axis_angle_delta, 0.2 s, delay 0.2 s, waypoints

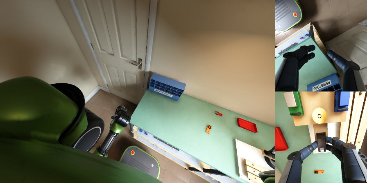R 552 -737 928, -1 2 -100, -100 -1 1, 14, tips 0 -14 145, 12 17 146, -12 16 146. L 332 279 921, 25 6 -97, 55 81 19, 32, tips 0 26 145, 12 -24 146, -12 -24 146. Base. Camera 98 33 1655, 54 28 -79, 46 -89 0

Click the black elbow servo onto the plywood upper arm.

right position: 0.0 0.0 -0.5; rotation: 0.26 0.11 0.96 0.9; gripper: 0.1; thumb: 0.0 2.4 -1.2; index: 0.0 -2.1 -0.9; middle: 0.0 -2.1 -0.9
left position: 0.0 0.0 0.0; rotation: 0.85 0.52 -0.07 0.1; thumb: 0.0 0.0 0.0; index: 0.0 0.0 0.0; middle: 0.0 0.1 0.0
base: 0.0 0.1 0.0
